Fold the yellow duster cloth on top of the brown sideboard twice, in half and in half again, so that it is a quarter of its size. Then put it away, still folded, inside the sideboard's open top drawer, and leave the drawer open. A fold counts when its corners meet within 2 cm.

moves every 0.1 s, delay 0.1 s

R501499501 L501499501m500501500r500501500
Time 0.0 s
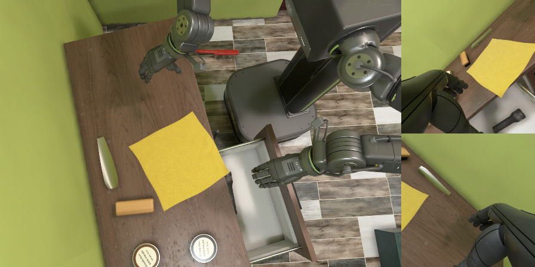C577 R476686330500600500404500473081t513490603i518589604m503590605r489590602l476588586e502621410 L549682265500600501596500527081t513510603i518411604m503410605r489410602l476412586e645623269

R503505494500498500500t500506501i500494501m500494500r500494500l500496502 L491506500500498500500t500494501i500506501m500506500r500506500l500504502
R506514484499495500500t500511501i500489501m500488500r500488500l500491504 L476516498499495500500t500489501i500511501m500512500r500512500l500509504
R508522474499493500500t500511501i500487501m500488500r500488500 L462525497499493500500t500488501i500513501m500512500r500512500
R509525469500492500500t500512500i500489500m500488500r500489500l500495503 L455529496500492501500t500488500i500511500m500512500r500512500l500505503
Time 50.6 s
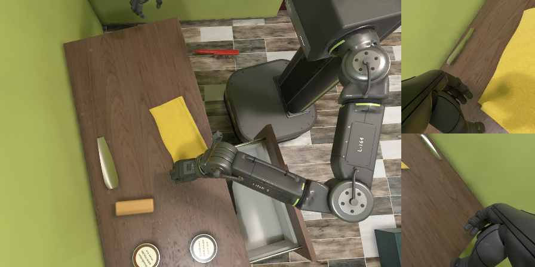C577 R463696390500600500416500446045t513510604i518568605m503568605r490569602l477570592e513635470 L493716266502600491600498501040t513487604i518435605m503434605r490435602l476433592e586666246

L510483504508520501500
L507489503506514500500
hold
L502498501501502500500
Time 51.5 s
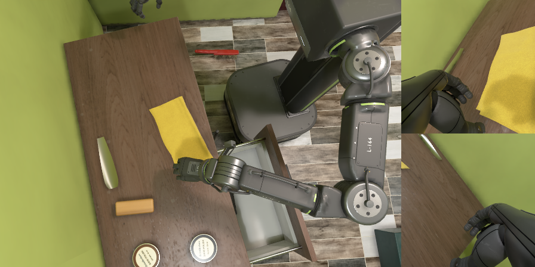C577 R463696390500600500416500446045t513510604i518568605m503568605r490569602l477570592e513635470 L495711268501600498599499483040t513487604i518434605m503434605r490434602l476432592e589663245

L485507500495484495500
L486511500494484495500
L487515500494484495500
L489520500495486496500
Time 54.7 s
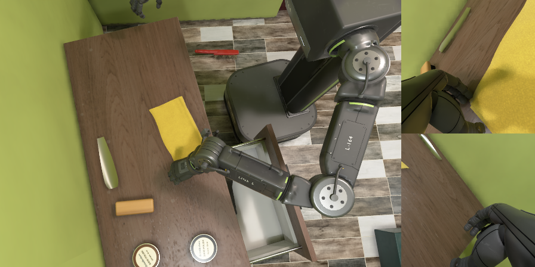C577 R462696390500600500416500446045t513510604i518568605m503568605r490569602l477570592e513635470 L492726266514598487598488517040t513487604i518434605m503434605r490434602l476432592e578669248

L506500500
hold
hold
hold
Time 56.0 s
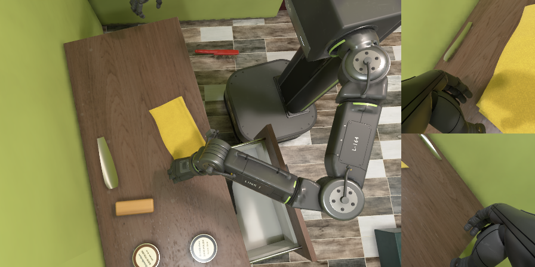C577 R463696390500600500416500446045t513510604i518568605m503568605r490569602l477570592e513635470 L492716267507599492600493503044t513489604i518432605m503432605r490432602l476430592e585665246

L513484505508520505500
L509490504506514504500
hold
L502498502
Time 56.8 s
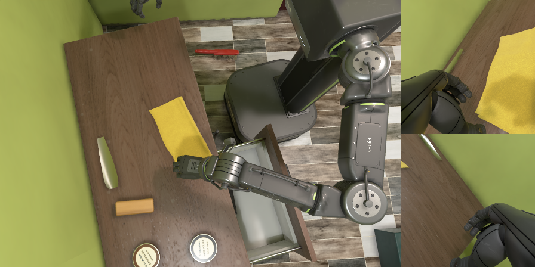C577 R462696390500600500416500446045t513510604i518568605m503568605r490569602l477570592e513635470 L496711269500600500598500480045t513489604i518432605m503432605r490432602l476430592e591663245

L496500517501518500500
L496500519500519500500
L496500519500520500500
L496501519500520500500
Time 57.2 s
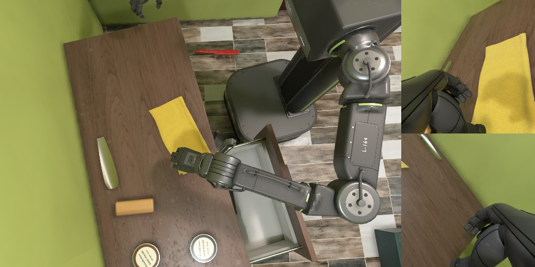C577 R462696390500600500416500446045t513510604i518568605m503568605r490569602l477570592e513635470 L494711276500600500590500457045t513489604i518432605m503432605r490432602l476430592e587665246

L496501519500520500500
L496502519500519500500e482502504
L496503519500519500500
L495503520500519500500
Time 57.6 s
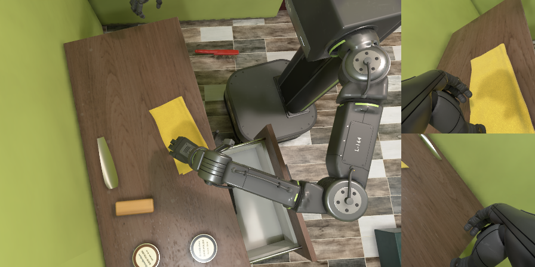C577 R462696390500600500416500446045t513510604i518568605m503568605r490569602l477570592e513635470 L493712282500600500577500436045t513489604i518432605m503432605r490432602l476430592e581666247

L495505521500520500500
L495506522500520500500
L495510524500520500500
L495513524500518500500
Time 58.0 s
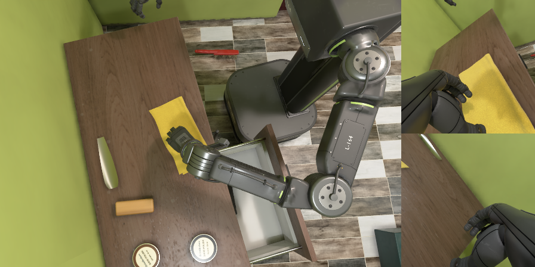C577 R462696390500600500416500446045t513510604i518568605m503568605r490569602l477570592e513635470 L491714289500600500561500421045t513489604i518432605m503432605r490432602l476430592e575668249

L495517520500514500500
L497519515500509500500
L498520509500505500500
L498518505
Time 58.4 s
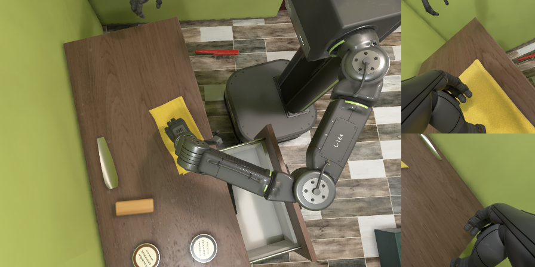C577 R462696390500600500416500446045t513510604i518568605m503568605r490569602l477570592e513635470 L489720296501600500548500412045t513489604i518432605m503432605r490432602l476430592e568672252

L499512503500501501500
hold
L501501501
L501499500500500500500
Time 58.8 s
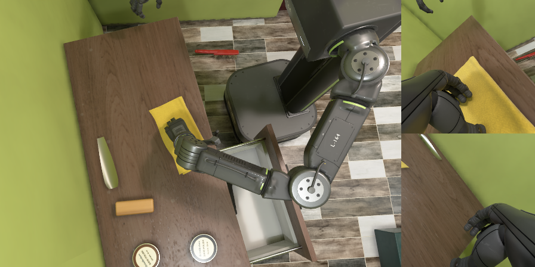C577 R462696390500600500416500446045t513510604i518568605m503568605r490569602l477570592e513635470 L488725297500600500546500411045t513489604i518432605m503432605r490432602l476430592e567674253

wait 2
L501500500
L501502499
L502504499
L502504499
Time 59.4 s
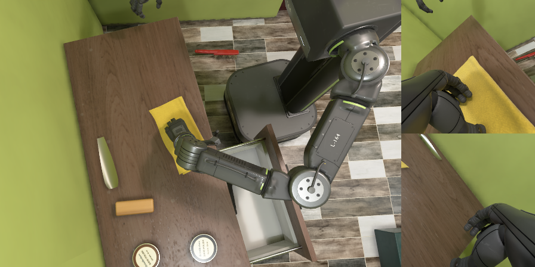C577 R462696390500600500416500446045t513510604i518568605m503568605r490569602l477570592e513635470 L488725296501600500546500411045t513489604i518432605m503432605r490432602l476430592e567674253

L501504499
L501503500
L501503500
hold
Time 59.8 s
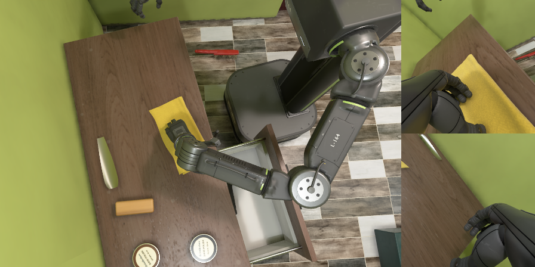C577 R463696390500600500416500446045t513510604i518568605m503568605r490569602l477570592e513635470 L489726296500600501546500411045t513489604i518432605m503432605r490432602l476430592e567675253

hold
Lt500497500i500503500m500502500r500503500l501501500
L502502499t500494500m500501500r500506500l501505500
L502502498t501488499i500506500m500503500
L503503497t501483497i500508499m500504499r500504500l500504500
L503503496t501485497i500508499m500505499r500503500l500504500
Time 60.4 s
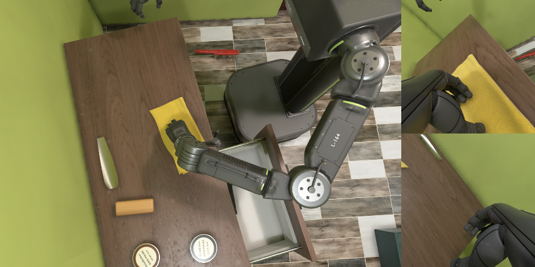C577 R462696390500600500416500446045t513510604i518568605m503568605r490569602l477570592e513635470 L489726296500600500546500411036t513483604i518435605m503434605r490437602l477435592e568675253

L503502496t501489498i500508499m500506500r500504500l500505500
L503502496t500494499i500507499m500505500r500504500l500505500
L503502497t500495499i500507499m500505500r500505500l500504500
Lt500498500r500505500l500504500
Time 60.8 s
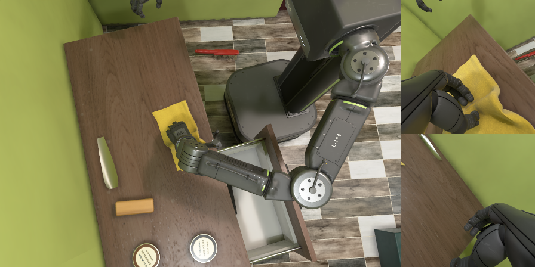C577 R462696390500600500416500446045t513510604i518568605m503568605r490569602l477570592e513635470 L489727295500600501546501411015t514470602i518443604m503441604r490442602l477440592e569675253

Lt500502501i500502500l500504500
Lt499504502i500500501m500501501r500503500
Lt499505502i500499501l500502500
Lr500502500l500502500
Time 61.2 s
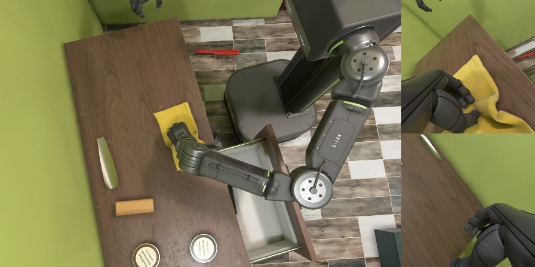C577 R462696390500600500416500446045t513510604i518568605m503568605r490569602l477570592e513635470 L489727295500600501546501411013t514470602i518445604m503443604r490446602l477444592e569675253

Lm500501501r500502500l500502500
hold
Lt500503501
Lr500501500l500501500
L502502499t500497499i500502500m500502500
L502503498t501491497i500505499m500503499
L503503497t501488497i500507499m500504499r500501500
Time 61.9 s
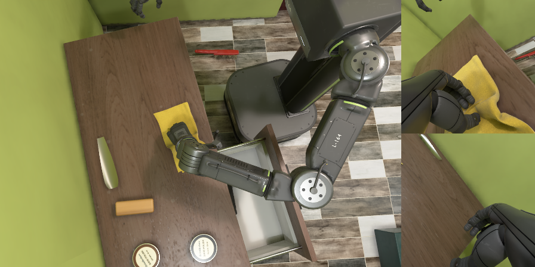C577 R462696390500600500416500446045t513510604i518568605m503568605r490569602l477570592e513635470 L490726294500600501546501411012t513470603i518447605m503445605r490449602l477447592e569675253

L503502497t501491497l500501500
Lt500495498i500504499m500503500r500501500
L502502498t500496499i500504499m500503500r500502500l500502500
hold
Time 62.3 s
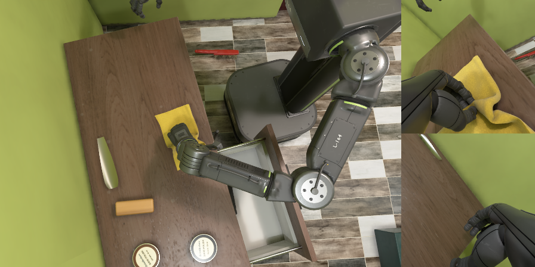C577 R462696390500600500416500446045t513510604i518568605m503568605r490569602l477570592e513635470 L490727294500600501546501411001t514463601i518451604m503449604r490450602l477449592e569675253

Lr500502500l500502500
Lt500496499i499505499m500502500r500502500l500502500
L501503500t500495499
Lt500495498
L501500500500500500500t501494498i500506498m500503499r500502500l500502500
hold
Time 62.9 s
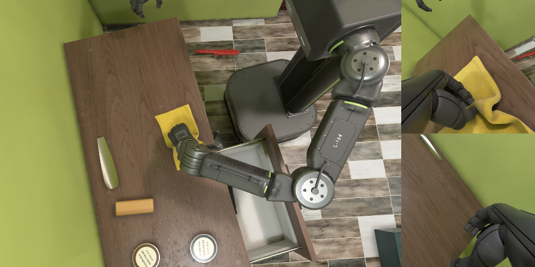C577 R463696390500600500416500446045t513510604i518568605m503568605r490569602l477570592e513635470 L490727294500600501546501411000t513463602i517451604m503450604r490453602l477451592e569675253

hold
L501499500499500500500
L501498500
L501493500
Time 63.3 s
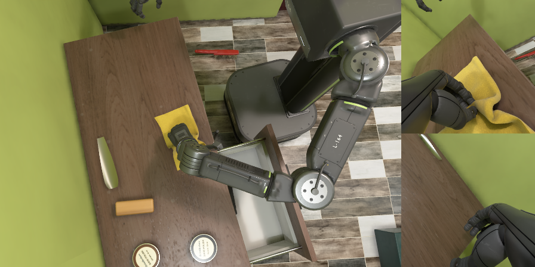C577 R462696390500600500416500446045t513510604i518568605m503568605r490569602l477570592e513635470 L490726294500600500546500411000t514463602i518451605m503451604r490455602l477453592e569675252

L501488500
L501483500
L501480500
L501479500
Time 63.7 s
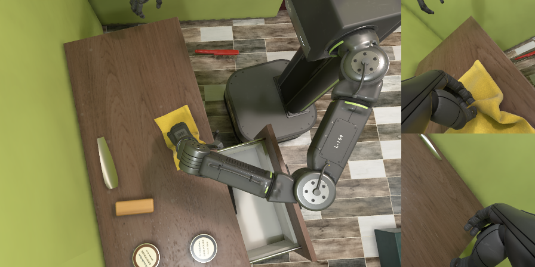C577 R462696390500600500416500446045t513510604i518568605m503568605r490569602l477570592e513635470 L490721293500600500546500411000t514463602i518451605m503452604r490455602l477453592e570673252

L501480500i500507498
L501486500
hold
Lt500493498m500502500l500501500
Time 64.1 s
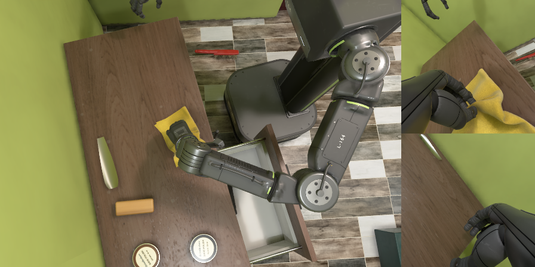C577 R462696390500600500416500446045t513510604i518568605m503568605r490569602l477570592e513635470 L490716293500600500546500411000t514463602i518451605m503452604r490455602l477453592e570671251

L501499501t500493497r500501500
hold
Lt500492497i499508497m500502499
Lr500501500
L501496500
L501485500l500501500
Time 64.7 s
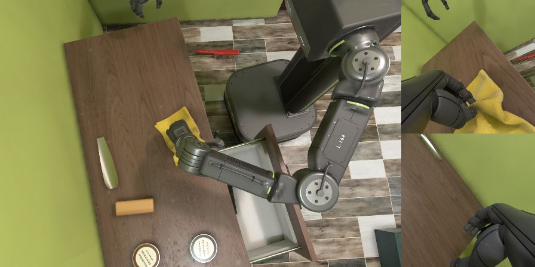C577 R462696390500600500416500446045t513510604i518568605m503568605r490569602l477570592e513635470 L490716293500600500546500411000t514463602i518451605m503453604r490456602l477454592e570671251

L501473500
L501466501
L501464501
L501464500
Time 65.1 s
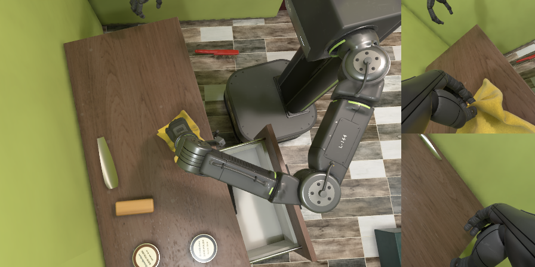C577 R462696390500600500416500446045t513510604i518568605m503568605r490569602l477570592e513635470 L490707293500600500546500411000t514462602i518451605m503453604r490456602l477455592e569667251

L501468500e497485499
L501479500e497491500
Le499496500
hold
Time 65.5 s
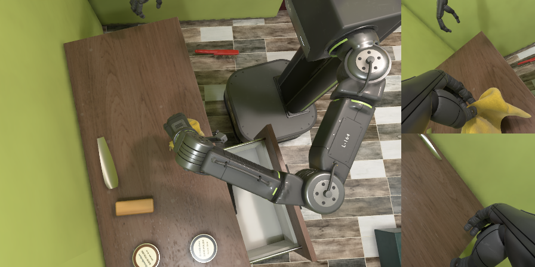C577 R462696390500600500416500446045t513510604i518568605m503568605r490569602l477570592e513635470 L490697293500600500546500411000t514462602i518451605m503453604r490456602l477455592e569664251

hold
hold
L501499501
hold
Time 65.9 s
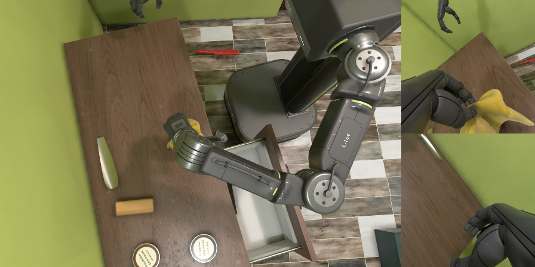C577 R462696390500600500416500446045t513510604i518568605m503568605r490569602l477570592e513635470 L490697293500600500546500411000t514462602i518451605m503453604r490456602l477455592e569664251

hold
hold
hold
hold
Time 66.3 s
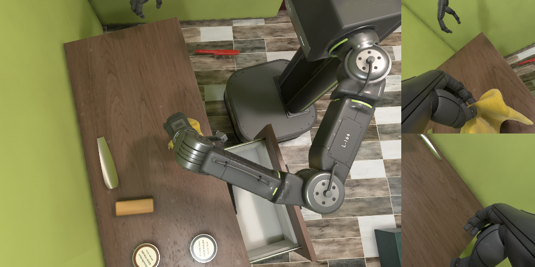C577 R462696390500600500416500446045t513510604i518568605m503568605r490569602l477570592e513635470 L490697293500600500546500411000t514462602i518451605m503453604r490456602l477455592e569664251

hold
hold
hold
hold
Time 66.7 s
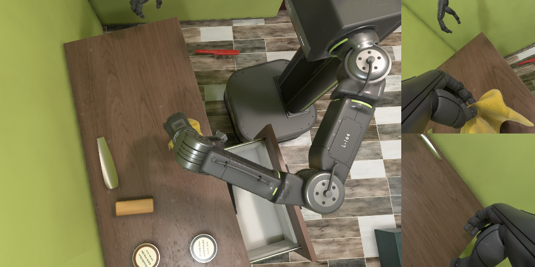C577 R462696390500600500416500446045t513510604i518568605m503568605r490569602l477570592e513635470 L490697293500600500546500411000t514462602i518451605m503453604r490456602l477455592e569664251

hold
hold
hold
hold
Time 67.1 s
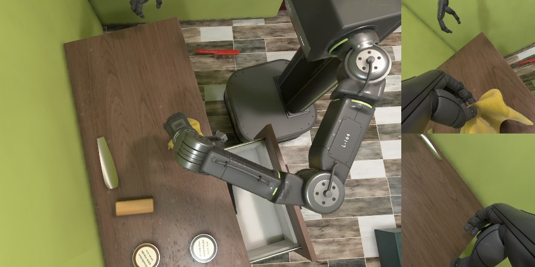C577 R462696390500600500416500446045t513510604i518568605m503568605r490569602l477570592e513635470 L490697293500600500546500411000t514462602i518451605m503453604r490456602l477455592e569664251

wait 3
R501502489498495503500
R501505477496489506500
R501508469495485507500
R500509467494483507500
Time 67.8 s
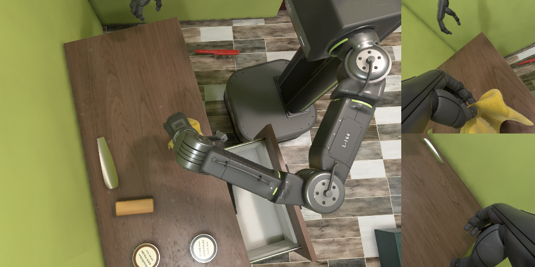C577 R462697385496600497421495439045t513510604i518568605m504568605r490569602l477570592e510637467 L490697294500600500546500411000t514462602i518451605m503453604r490456602l477455592e568664251

R500509467493483507500
R500508467492483507500
R501508467492484507500
R500508467492484507500e487507481
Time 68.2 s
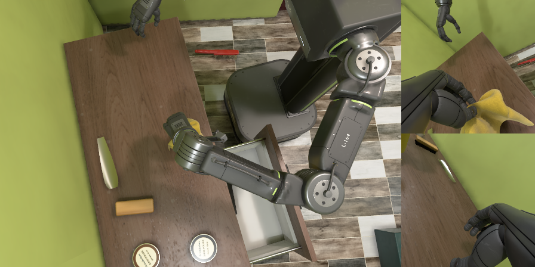C577 R462700374490599489434486427045t513510604i518568605m504568605r490569602l477570592e507639464 L490697293500600500546500411000t514462602i518451605m503453604r490456602l477455592e569664251

R500509467491484506500e487507480
R500509467491483505500e487507478
R500509467491483505500e487506476
R499508467490483505500
